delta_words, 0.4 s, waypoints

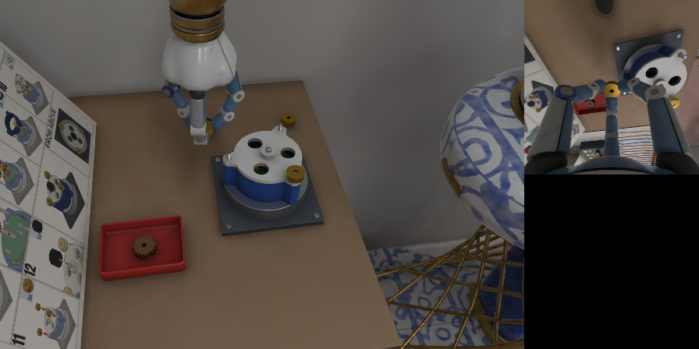R -57 442 471, 0 100 0, 86 1 -51, 19, tips 0 -18 146, 16 9 146, -14 8 146. Base. Camera 565, 4 75 66, 100 -5 0

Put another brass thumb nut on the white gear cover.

R right 33 down 1 near 19 ccw 49 tipright 1 close 15t500510496i487493493m513492493 B500500500
